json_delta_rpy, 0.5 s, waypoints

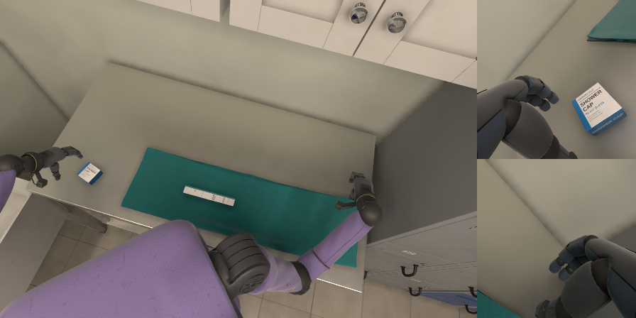R 77 -763 92, 7 -24 -97, 70 -68 22, 40, tips 17 12 106, 26 68 106, 7 68 106. L 629 91 75, 1 0 -100, -54 84 0, 83, tips 17 10 105, 26 -91 106, 7 -91 106. Camera 20 -188 1034, 34 -26 -91, -48 -87 7

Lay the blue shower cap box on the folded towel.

{"right": {"position": {"x": 0.0, "y": -0.2, "z": -0.1}, "thumb": {"thumb_x": 0.0, "thumb_y": -0.2, "thumb_z": 0.2}}, "left": {"position": {"x": -28.2, "y": -40.8, "z": -22.6}, "rotation": {"roll": 0.2, "pitch": 0.1, "yaw": -3.9}, "thumb": {"thumb_x": 0.0, "thumb_y": 0.7, "thumb_z": -0.7}, "index": {"index_x": 0.0, "index_y": -0.4, "index_z": 0.2}, "middle": {"middle_x": 0.0, "middle_y": 0.4, "middle_z": 0.1}}}
